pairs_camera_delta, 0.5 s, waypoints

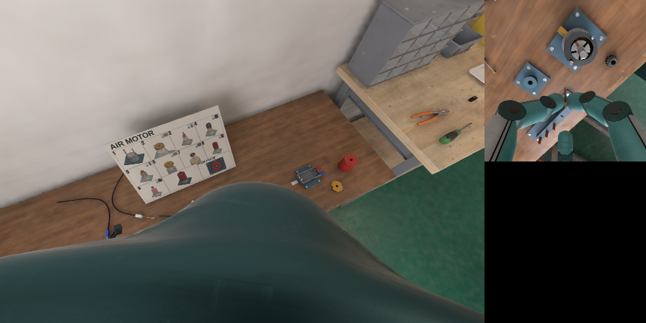R -379 312 631, 0 45 90, 56 74 -37, 29, tips 0 -10 153, 9 5 153, -40 23 152. Base. Camera 868, 0 -44 -90

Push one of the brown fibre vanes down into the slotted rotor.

position x=+41 y=-32 z=+13 rotation rx=+0.4 ry=+9.6 rz=+19.2 grip=-1 thumb thumb_x=+0 thumb_y=+0 thumb_z=+0 index index_x=-1 index_y=+0 index_z=+0 middle middle_x=+0 middle_y=+0 middle_z=+0 | base forward=+0 left=+0 turn_left=+0.0
